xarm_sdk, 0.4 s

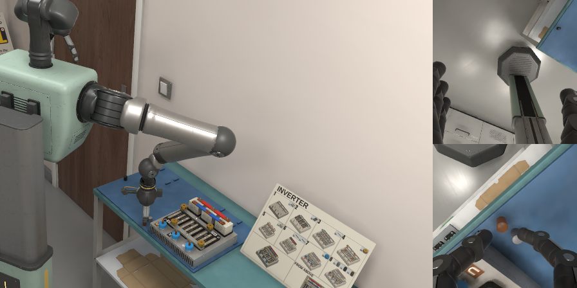R 274 -280 57, 9 4 -100, 88 47 10, 28, tips 0 -24 145, 23 102 129, 0 22 146, -23 103 129. L 437 210 547, 0 0 -100, 0 -100 0, 126, tips 0 76 145, 23 -74 147, 0 -74 147, -23 -74 147. Base. Camera -1084 -878 1239, 84 22 -49, 33 -93 14
right.set_servo_cartesian([274.1, -280.4, 57.0, 174.3, 0.2, 118.2])
right.set_gripper_position(187)
right.move_thumb(0.0, -23.6, 144.9)
right.move_index(23.0, 102.3, 129.2)
right.move_middle(0.0, 21.9, 146.5)
right.move_ring(-23.0, 102.7, 129.1)
left.set_servo_cartesian([437.4, 209.5, 546.9, -180.0, 0.1, 0.0])
left.set_gripper_position(850)
left.move_thumb(0.0, 75.7, 144.9)
left.move_index(23.0, -74.1, 146.5)
left.move_middle(0.0, -74.1, 146.5)
left.move_ring(-23.0, -74.1, 146.5)
base.move(0.0, 0.0, 0.0)

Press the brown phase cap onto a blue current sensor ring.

right.set_servo_cartesian([274.0, -280.9, 32.7, 174.3, 0.1, 117.8])
right.set_gripper_position(191)
right.move_thumb(0.0, -24.0, 145.0)
right.move_index(23.0, 102.4, 129.1)
right.move_middle(0.0, 22.2, 146.6)
right.move_ring(-23.0, 102.8, 129.4)
left.set_servo_cartesian([437.6, 209.5, 546.9, -180.0, 0.1, 0.0])
